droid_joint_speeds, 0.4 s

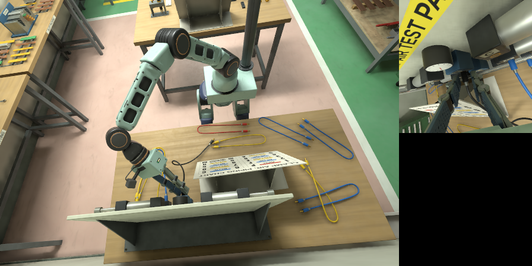R joints 55 39 24 71 30 71 -36, 603 -241 282, 45 50 -74, -1 -82 -57, 26. Torso joints 369. Base. Camera 737 -106 967, -46 -6 -89, 8 99 -11

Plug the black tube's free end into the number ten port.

[0.08, -0.03, 0.02, -0.18, -0.11, 0.36, -0.20, 0.81, 0.000, 0.000, 0.000, 0.000]
